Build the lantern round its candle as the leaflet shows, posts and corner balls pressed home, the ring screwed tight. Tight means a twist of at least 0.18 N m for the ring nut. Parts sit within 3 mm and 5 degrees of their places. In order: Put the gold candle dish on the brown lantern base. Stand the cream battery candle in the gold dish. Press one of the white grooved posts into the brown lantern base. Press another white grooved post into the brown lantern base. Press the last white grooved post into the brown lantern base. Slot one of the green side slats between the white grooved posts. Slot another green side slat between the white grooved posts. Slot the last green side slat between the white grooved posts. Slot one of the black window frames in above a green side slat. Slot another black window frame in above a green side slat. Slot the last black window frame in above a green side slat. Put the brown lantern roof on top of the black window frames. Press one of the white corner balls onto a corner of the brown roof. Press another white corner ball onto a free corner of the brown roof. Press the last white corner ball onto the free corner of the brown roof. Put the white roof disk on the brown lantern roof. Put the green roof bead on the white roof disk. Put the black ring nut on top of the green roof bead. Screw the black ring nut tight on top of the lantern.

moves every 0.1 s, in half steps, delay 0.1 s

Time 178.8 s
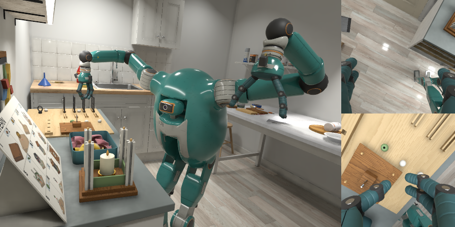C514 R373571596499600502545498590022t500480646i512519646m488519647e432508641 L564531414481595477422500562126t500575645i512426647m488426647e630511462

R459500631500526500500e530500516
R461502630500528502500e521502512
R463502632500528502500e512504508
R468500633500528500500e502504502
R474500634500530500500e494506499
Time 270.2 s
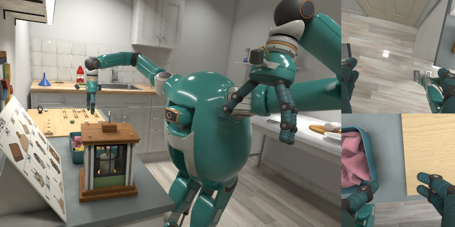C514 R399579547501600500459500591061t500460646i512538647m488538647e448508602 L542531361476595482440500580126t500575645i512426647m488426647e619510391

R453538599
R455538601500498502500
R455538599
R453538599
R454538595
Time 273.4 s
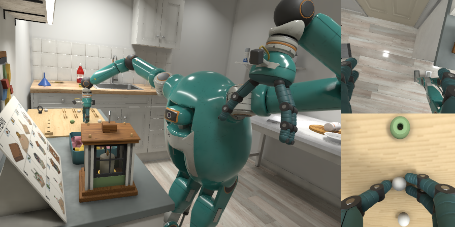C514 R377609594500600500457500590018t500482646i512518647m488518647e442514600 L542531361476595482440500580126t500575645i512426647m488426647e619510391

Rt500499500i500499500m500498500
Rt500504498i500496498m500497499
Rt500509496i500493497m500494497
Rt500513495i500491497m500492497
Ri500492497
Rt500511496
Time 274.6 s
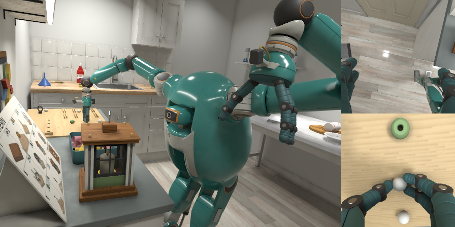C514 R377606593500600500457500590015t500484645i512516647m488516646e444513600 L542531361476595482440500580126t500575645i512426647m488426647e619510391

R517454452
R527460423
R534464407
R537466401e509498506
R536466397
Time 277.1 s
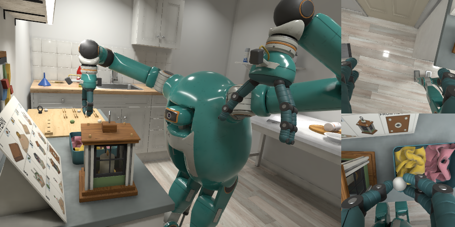C514 R424559463500600501457500590014t500484645i512516647m488516646e417509533 L542531361476595482440500580126t500575645i512426647m488426647e619510391

R539472398
R539476398
R538480396e541484400
R538484396
R538490396
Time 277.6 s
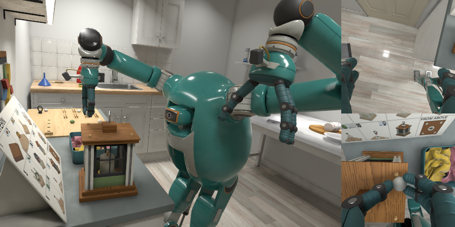C514 R435552434500600501457499590014t500484645i512516647m488516646e426505504 L542531361476595482440500580126t500575645i512426647m488426647e619510391

R537498401
R533502410
R523514432
R515524454
R506526478
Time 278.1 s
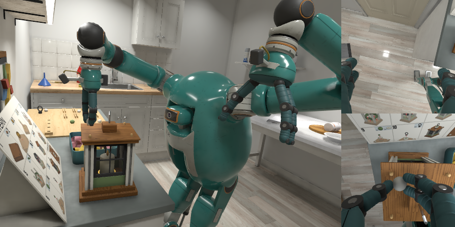C514 R443553411500600501457499590014t500484645i512516647m488516646e441508484 L542531361476595482440500580126t500575645i512426647m488426647e619510391

R501520494
R500512500
R500504500
hold
hold
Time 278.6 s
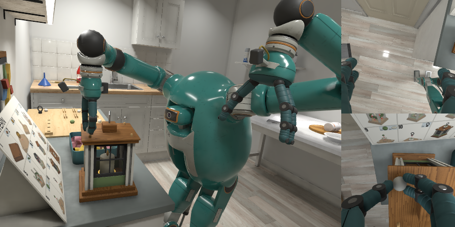C514 R444557409500600500457500590014t500484645i512516647m488516646e441509483 L542531361476595482440500580126t500575645i512426647m488426647e619510391

hold
R500502500
R498504502
R498506502
R500508502
R500510500
R500512500
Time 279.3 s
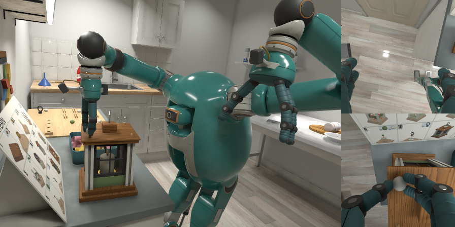C514 R444559410500600500457500590014t500484645i512516647m488516646e440510484 L542531361476595482440500580126t500575645i512426647m488426647e619510391

R500512500
R498510500
R500510500
R500512500
R500514500
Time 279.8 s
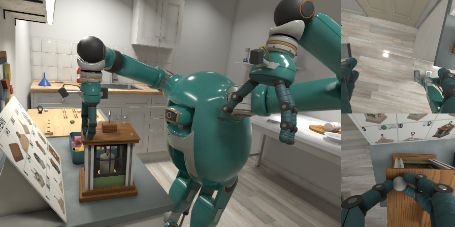C514 R444561410500600500457500590014t500484645i512516647m488516646e439511484 L542531361476595482440500580126t500575645i512426647m488426647e619510391

R500516500500500500500
R500500500
hold
hold
hold
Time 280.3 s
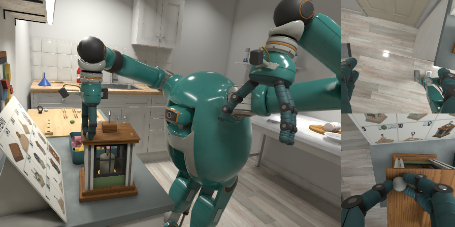C514 R444561410500600500457500590014t500484645i512515646m488515646e439511484 L542531361476595483440500580126t500575645i512426647m488426647e619510391

hold
hold
R500500500
R500498500
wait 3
R500498500t500505498i500496499m500497499
Rt500499500i500499500m500499500
R500496500t500498500i500501500m500501500
R500494500t500497500i500503500m500503500
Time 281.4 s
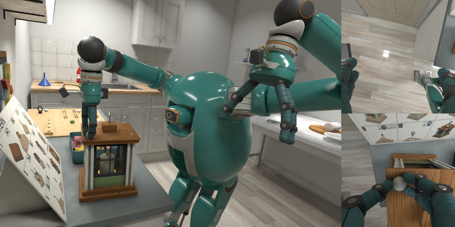C514 R444561410500600500457500590017t500482646i512516647m488516646e439511484 L542531361476595482440500580126t500575645i512426647m488426647e619510391

R500488500t500497500i500504500m500504500
R500480500t500492500i500508500m500508500
R498464509i500507500
R495454524
R487464556i500503500
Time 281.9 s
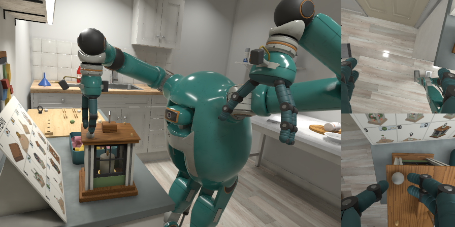C514 R443553412500600500457500590032t500474645i512524647m488524646e439507486 L542531361476595482440500580126t500575645i512426647m488426647e619510391

R478482584t500499500
R472494602m500501500
R471498610
R472506612
R471514610
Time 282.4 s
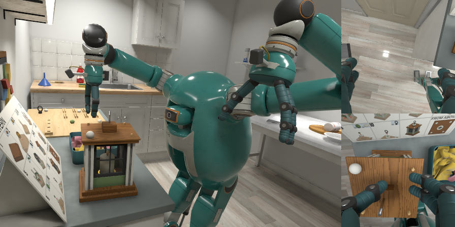C514 R435551442499600499457500590035t500474645i512525647m488525646e423505512 L542531361476595483440500580126t500575645i512426647m488426647e619510391

R471522608
R473530608
R473532608e483508609
R473532609
R473532609
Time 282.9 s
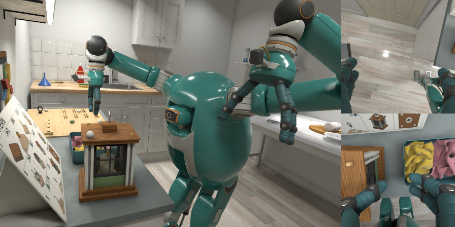C514 R429558469500600499457500590035t500474645i512525647m488525646e417508542 L542531361476595483440500580126t500575645i512426647m488426647e619510391

R472532606
R470530606
R472530604
R472530604
R473530608
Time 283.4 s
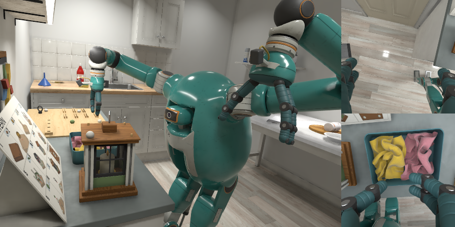C514 R421567498500600500457500590035t500474645i512525647m488525646e423512573 L542531361476595483440500580126t500575645i512426647m488426647e619510391

R473530608
R473530608
R473530608
R474530605
R472528606
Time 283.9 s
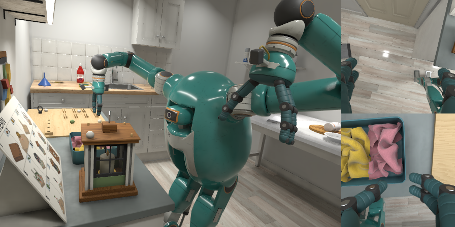C514 R413576530500600500457500590035t500474645i512525647m488525646e441510597 L542531361476595482440500580126t500575645i512426647m488426647e619510391

R470528606
R471530608e566490544
R473530609e558494535
R473530608e553492528
R473530608e543490520
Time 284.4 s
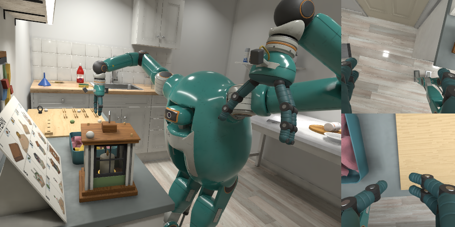C514 R406583557500600499457501590035t500474645i512525647m488525646e458506608 L542531361476595482440500580126t500575645i512426647m488426647e619510391

R473532608e533494514
R471530608e526496509
R473532608e516500507
R472530606
R474528601
